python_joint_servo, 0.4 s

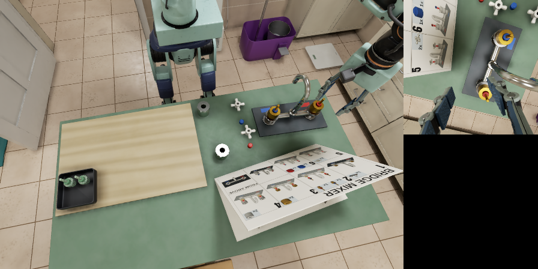R joints -44 51 -14 51 11 79 93, 546 396 1091, 0 0 -100, -87 -50 0, 63. Torso joints 431. Base. Camera 804 -71 1639, -39 8 -92, 20 98 1
arm.servo_j([-0.764, 0.892, -0.251, 0.890, 0.197, 1.378, 1.617])
arm.gripper.move(0.063)
torso.move(0.431)
base.move(0.000, 0.000, 0.000)

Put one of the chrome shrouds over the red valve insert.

arm.servo_j([-0.587, 0.759, -0.153, 1.195, 0.113, 1.195, 0.945])
